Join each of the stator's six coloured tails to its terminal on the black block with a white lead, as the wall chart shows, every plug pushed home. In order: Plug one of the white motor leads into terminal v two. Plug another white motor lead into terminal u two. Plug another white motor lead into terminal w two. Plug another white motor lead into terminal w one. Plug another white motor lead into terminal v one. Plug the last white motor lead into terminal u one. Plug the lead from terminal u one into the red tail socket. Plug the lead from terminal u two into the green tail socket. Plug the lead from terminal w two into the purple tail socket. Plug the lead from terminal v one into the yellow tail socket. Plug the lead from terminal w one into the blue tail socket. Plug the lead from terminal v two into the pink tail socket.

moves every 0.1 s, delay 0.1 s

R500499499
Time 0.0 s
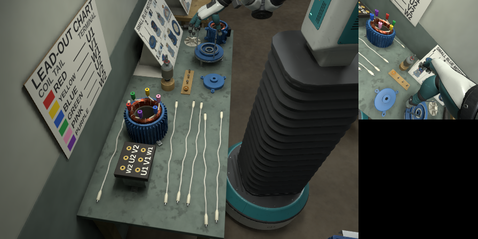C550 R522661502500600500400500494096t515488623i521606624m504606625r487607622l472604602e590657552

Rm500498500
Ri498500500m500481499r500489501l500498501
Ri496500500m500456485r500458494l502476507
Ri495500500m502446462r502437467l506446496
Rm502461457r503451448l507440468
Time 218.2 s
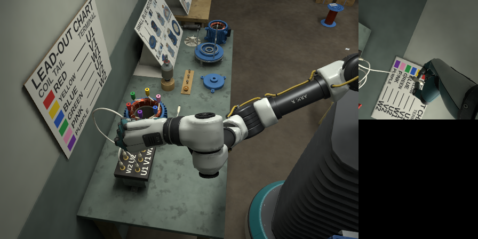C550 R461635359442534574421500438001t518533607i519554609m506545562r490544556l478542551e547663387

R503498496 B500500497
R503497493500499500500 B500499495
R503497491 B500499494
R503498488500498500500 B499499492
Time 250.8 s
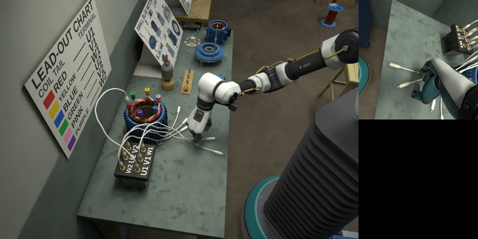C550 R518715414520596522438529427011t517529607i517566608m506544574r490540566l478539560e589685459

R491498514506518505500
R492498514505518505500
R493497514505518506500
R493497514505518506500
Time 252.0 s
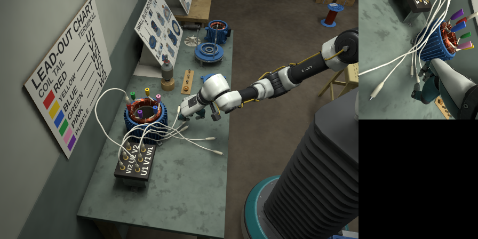C550 R508714432515596525401516496011t517529607i517566608m506544574r490540566l478539560e592689455

R491496514504517508500
R491495513503517509500
R491496513503517509500
R491503511502515508500
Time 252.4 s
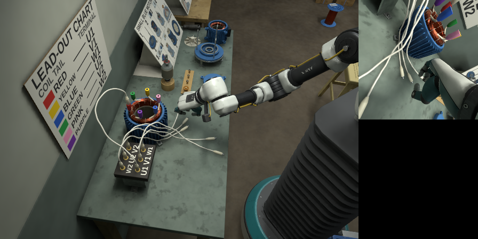C550 R504713437511596526402505521011t517529607i517566608m506544574r490540566l478539560e592690452

R492511508502511506500
R496519503501506503500
R499522500
R501518500
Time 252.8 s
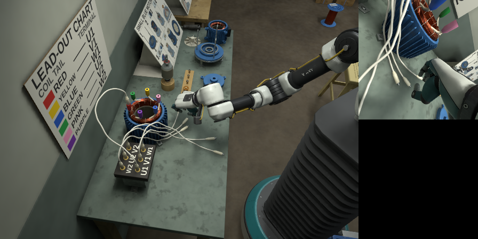C550 R501717441507596527407497536011t517529607i517566608m506544574r490540566l478539560e592692448

R501511500
R502505499500500501500
hold
hold
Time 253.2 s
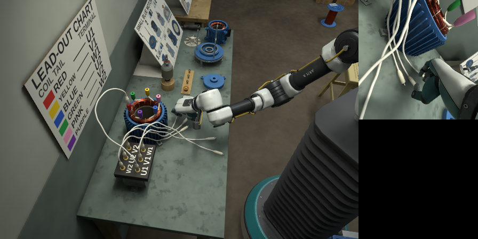C550 R501723441507596527407497536011t517529607i517566608m506544574r490540566l478539560e594693447

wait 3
R500498500
hold
R500498500
hold
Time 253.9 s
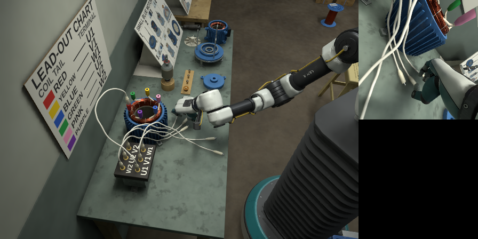C550 R501723441507596527407496536011t517529607i517566608m506544574r490540566l478539560e594693447

hold
R501500498
R501502497500498500500
R501505497
R501506497500498500500
R501506498
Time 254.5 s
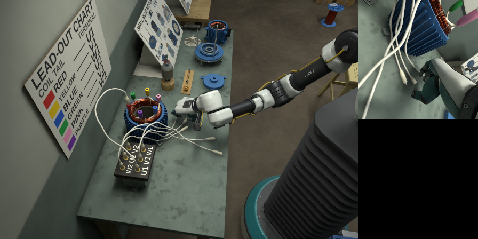C550 R501725440507596527406497535011t517529607i517566608m506544574r490540566l478539560e595694447

R501506499
R501505500
R501504500
R501502499
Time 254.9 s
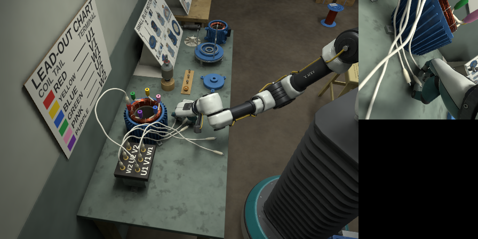C550 R501728440506596527406497534011t517529607i517566608m506544574r490540566l478539560e595694446

R501501499
hold
Ri500499500
Rt501504500i501495500
hold
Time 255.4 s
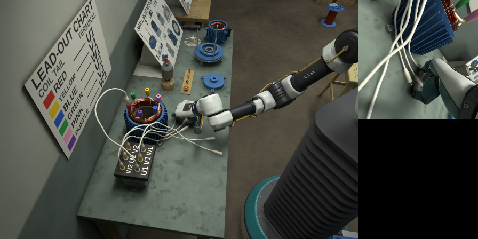C550 R501728440506596527406496534011t517529606i517566608m506544574r490540566l478539560e596694446

Ri501495500
Rt500502500i500495500
Rt500502500i500495500
Rt500502500i500495500
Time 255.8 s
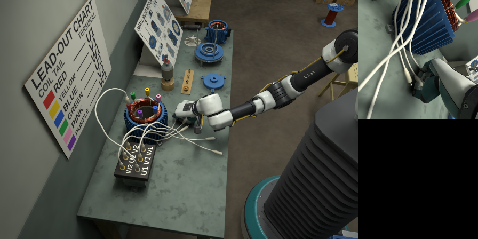C550 R501728440506596527406496534004t517533606i518560608m506544574r490540566l478539560e596694446

Rt500499500i500499500
Rt500501499i500498499m500500498r500500498l501500498
Rt501502498i501498498m500500497r500500497
Rt501504499i501496499m500500497l501500497
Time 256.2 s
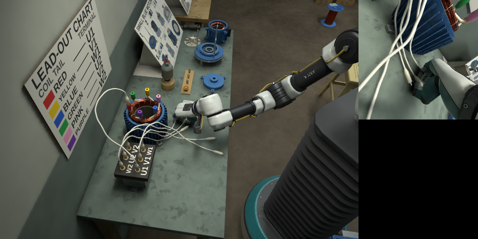C550 R500728440506596527406496534003t517533606i518558607m507544573r490540566l479539559e596694446

Rm500500497r500500497
Rm500500497r499500497l500500497
R502497500t500503499m500500497
R502495500m500500497r500500497l500500498
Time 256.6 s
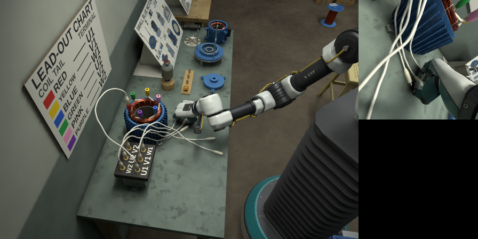C550 R500728440506596527406496534001t518534606i519557607m507544569r490540562l479539556e596694446

R501492500m500500497l500501498
R501489500t500502499i500498499r500501499
R501487499m500500501l500501500
R501487499
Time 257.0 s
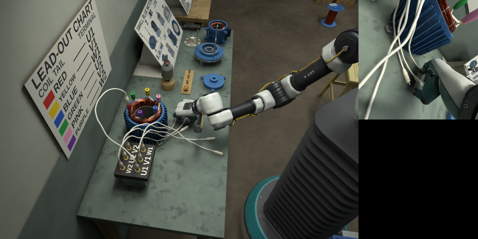C550 R501726440506596527406497534001t517534606i519557608m507544565r490540559l479540553e595694447

R501488499r500501501l500500501
R501489500
R501492500
hold
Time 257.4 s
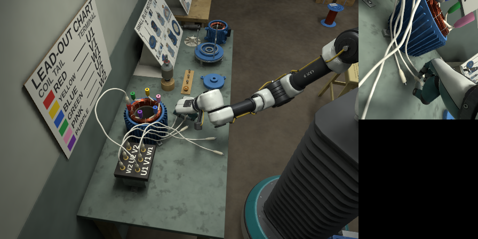C550 R501722440506596527406497534001t517534606i519557608m507544567r490542560l478540554e594693447

hold
hold
R500494500t501504498i501496498
R499488501499499499500t501506497i501494497m500501499r500500498l500501499
R498478503497498498500m500501498l500501498
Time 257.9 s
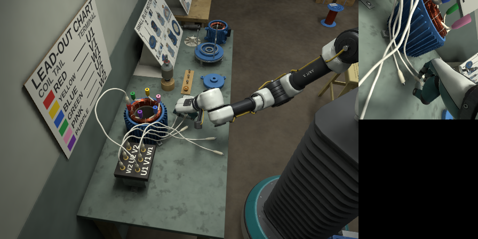C550 R501721440506596527406497534001t517534606i519557608m507544567r490542560l478540554e594693448

R498471504496497497500t501506497i501493497m500500497r500501497
R497465504496497497500m500500497l500501498
R497463503497496497500i501494497
R497462502497496497500m500501499r499501499
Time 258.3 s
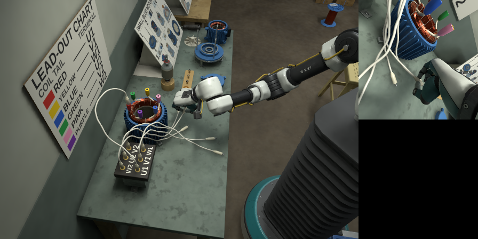C550 R500712442509597523405501531001t517534606i519556608m507544564r490542557l478541552e589688454

R498462502497496498500
R498462501497496499500
R499462501498496499500
R499462501498496499500
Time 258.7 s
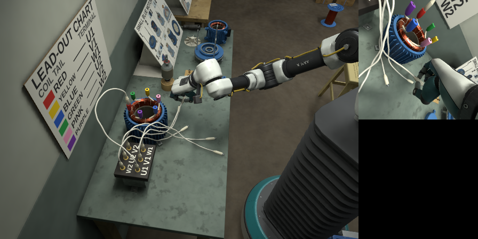C550 R498697442510597520403505525001t517534606i519556608m507545563r489543556l478542551e583681460

R498462501497495499500
R498462502497495498500
R499463502497494498500
R500463501496494498500
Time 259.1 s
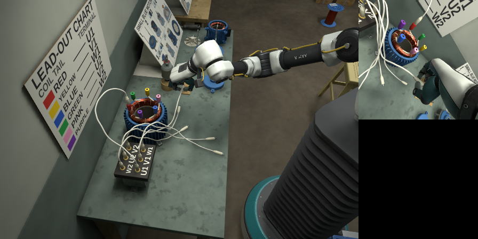C550 R497683443511598517402507519001t517534606i519556608m507545563r489543556l478542551e577672467

R500462501495495497500
R499461500494496497500t501507497i501493496
R497462499493496498500t501506498i501494497r500500499
R495462499492497500500
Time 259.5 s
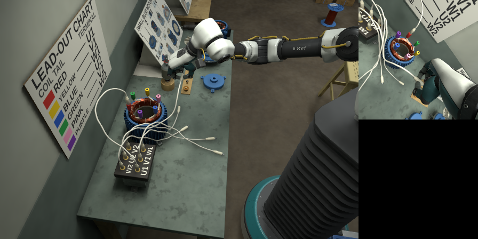C550 R497669444513598512401512511001t517534606i519556608m507545563r489543556l478542551e573660472

R493463500491499501500t501506497
R492467501491501501500
R491472501491502502500
R492480500493501502500
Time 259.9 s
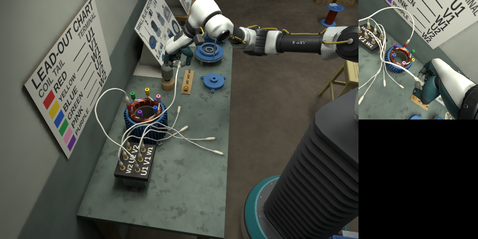C550 R494655444513599501401513508001t517534606i519556608m507545563r490543556l478542551e569652474

R495486499496501502500
R498492499
R500496499
hold
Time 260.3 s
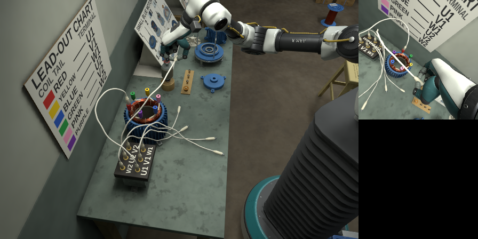C550 R492650443511599494401511508001t517534606i519556608m507545563r490543556l478542551e567649473

hold
hold
hold
hold
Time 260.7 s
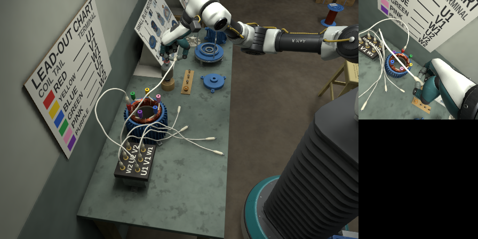C550 R491650443511599494401511508001t517534606i519556608m507545563r490543556l478542551e567650473

hold
R499496499499500501500
R497494499497501501500
R494490500495501502500
R491488500494502503500
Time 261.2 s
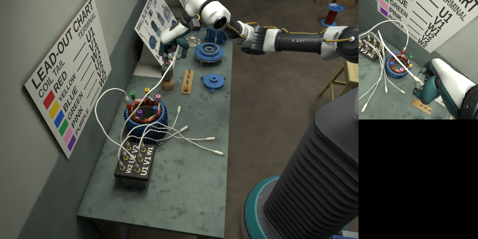C550 R490649443510599492401511509001t517534606i519556608m507545563r490543556l478542551e567649473

R488487500492503504500
R485486500490503505500
R482486500489503505500
R480488500489503505500
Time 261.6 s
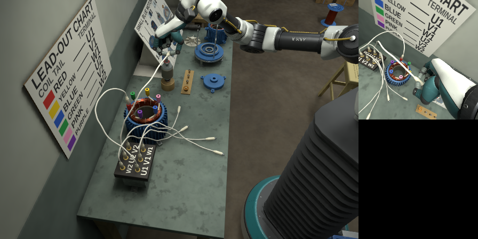C550 R484644443504598480401507511001t517534606i519556608m507545563r490543556l478542551e566647473

R479490499488504506500
R479493499488503506500
R480495500488503506500
R481496500488503506500t501507497i501493496
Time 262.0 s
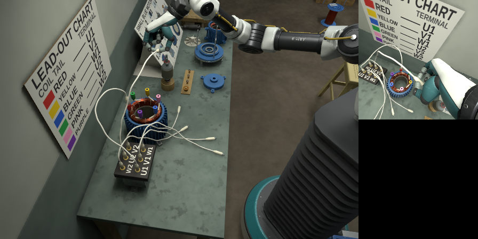C550 R475641443496593464401502515001t517534606i519556608m507545563r490543556l478542551e564646471

R481497501488503506500t501506498i501494497
R480499502488502506500t502508497i502493496
R481501501488502506500t501506498i501494497
R481502501488503506500t501507497i501493496
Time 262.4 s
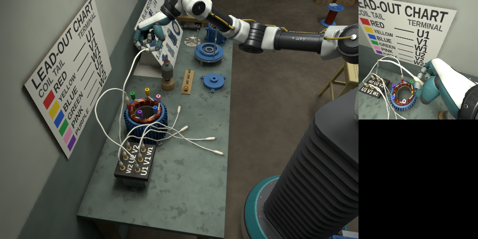C550 R467641443488586450402497518001t518535606i519556608m507545563r490543556l478542551e564646471

R482502501488503505500t501508496i501492495
R482503501488503505500t501506497i501494496
R483504500488503505500
R484505500488504505500i501494497
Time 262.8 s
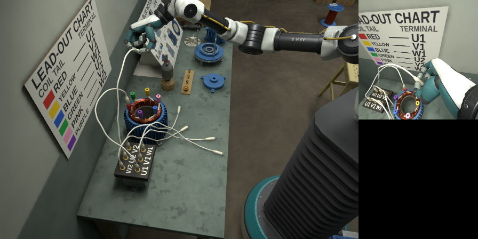C550 R458642443481575437403494522001t517535606i519556608m507545563r490543556l478542551e564647470

R485506500488504505500
R485508500488504505500
R486511499488504505500
R487513497487504505500
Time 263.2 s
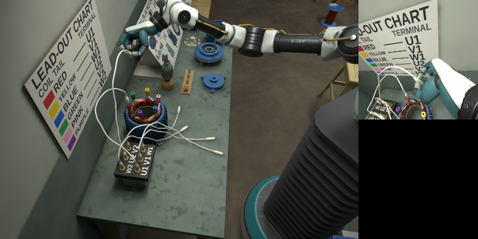C550 R451645442473562427404492528001t517535606i519556608m507545563r490543556l478542551e564649469

R489515497487504505500
R491517496488504504500
R493519495488503504500
R496521493487503504500
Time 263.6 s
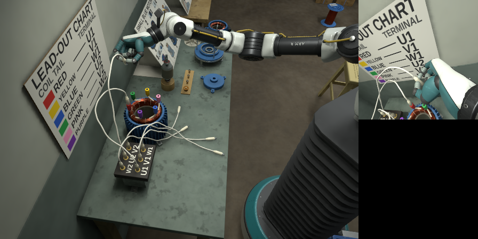C550 R446652441466547419406492534001t517535606i519556608m507545563r490543556l478542551e564652468

R500523492487503503500
R504525491488502502500
R508524491488501501500
R511521492489501501500
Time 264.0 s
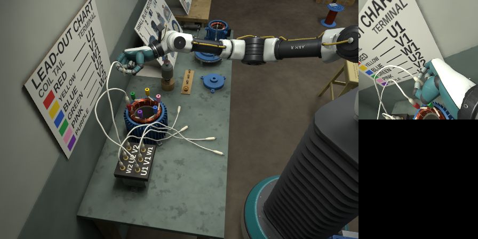C550 R445661438462532413408495538001t517535606i519556608m507545563r490543556l478542551e567658467

R511517492491500500500
R509513493494500500500
R507507495496500500500
R505504496497500500500
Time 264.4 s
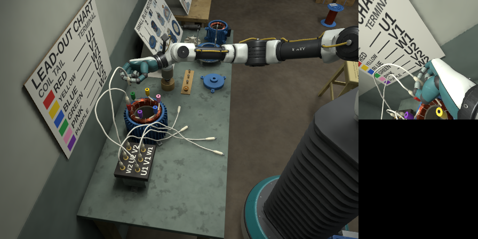C550 R448668435462521410408499539001t517535606i519556608m507545563r490543556l478542551e571661469

hold
hold
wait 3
R503497499
R504497498
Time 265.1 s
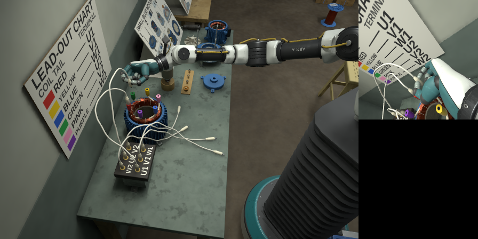C550 R449669435462520410408500539001t517535606i519556608m507545563r490543556l478542551e572662469

hold
hold
hold
R502498499
R502499499
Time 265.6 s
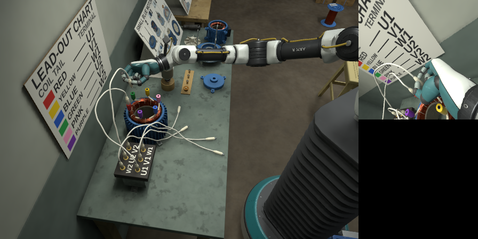C550 R449669434462520410408500539001t517535606i519556608m507545563r490543556l478542551e572662470

R502501499
R502502499
R502504499
R503505499
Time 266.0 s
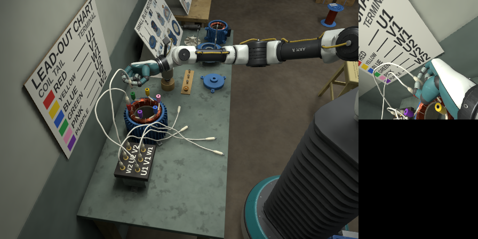C550 R449670434462519410408500539001t517535606i519556608m507545563r490543556l478542551e572663470

R503505499
R503504499
hold
R503500499
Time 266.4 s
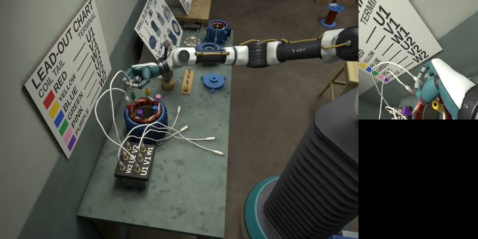C550 R449673434462520410408500539001t517535606i519556608m507545563r490543556l478542551e572663469

hold
R502498499
hold
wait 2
R501498498
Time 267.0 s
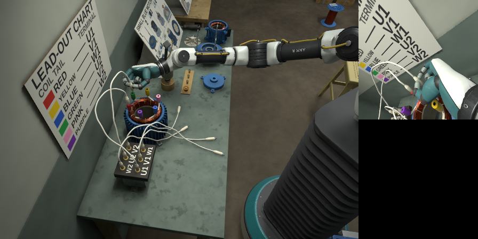C550 R449674434462520410408500539001t517535606i519556608m507545563r490543556l478542551e572663469

R501499497
R501500497
R501500498
hold
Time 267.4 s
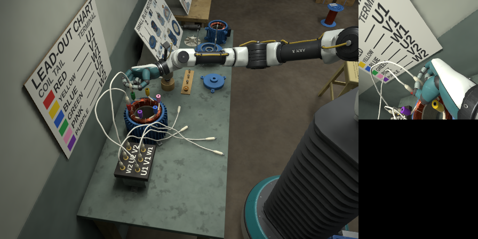C550 R449674434462520410408500539001t517535606i519556608m507545563r490543556l478542551e572664468

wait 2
R503498499t502508496i502492495
R502499499
R502500499t502509496i502491495
R502501499
